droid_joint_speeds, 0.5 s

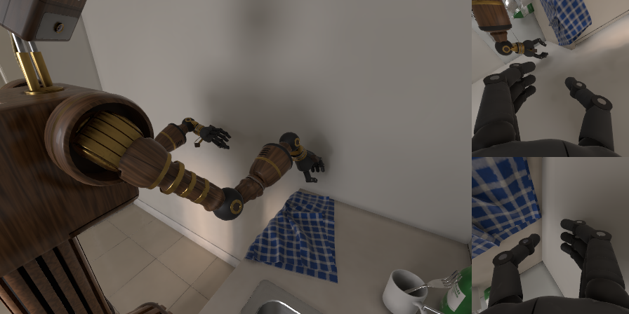R joints 35 24 75 3 -75 -10, 738 -511 1053, 54 -35 -76, 84 16 52, 34, tips 0 -27 145, 23 25 147, 0 25 147, -23 25 147. L joints 36 -11 72 -118 85 79, 665 -76 1122, 13 -95 -28, 48 30 -82, 49, tips 0 34 145, 23 -33 147, 0 -32 147, -23 -33 147. Torso joints 868. Camera -137 -731 1569, 72 53 -45, 59 -81 -2

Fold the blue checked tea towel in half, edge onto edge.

[-0.13, 0.09, -0.34, 0.01, 0.66, 1.46, 0.73, 0.000, 0.000, 0.000, 0.000, 0.000, 0.000, 0.000, 0.000, 0.000, 0.000, 0.000, 0.000, 0.00, 0.00, 0.00, 0.00, 0.00, 0.00, 0.61, 0.000, 0.000, 0.000, 0.000, 0.000, 0.000, 0.000, 0.000, 0.000, 0.000, 0.000, 0.000, 0.000]
